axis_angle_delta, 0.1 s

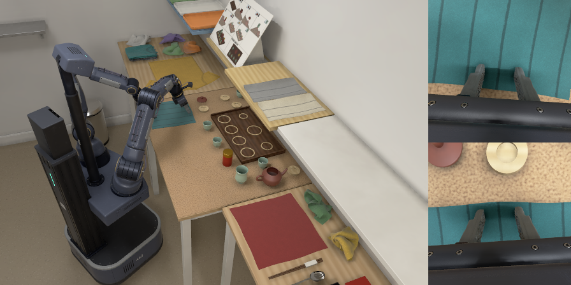R 605 -32 816, 38 -19 -91, -46 -89 0, 46. L 429 70 816, 38 -20 -90, -46 -89 0, 46. Base. Camera -546 -1242 1993, 57 49 -65, 67 -74 3

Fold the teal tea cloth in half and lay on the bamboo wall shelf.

right position: 0.0 -0.1 -0.5; rotation: -0.57 0.82 -0.05 0.1; gripper: 3.9
left position: 0.0 0.0 -0.5; rotation: 0.15 0.99 0.01 0.5; gripper: 4.0
base: 0.0 0.0 0.0
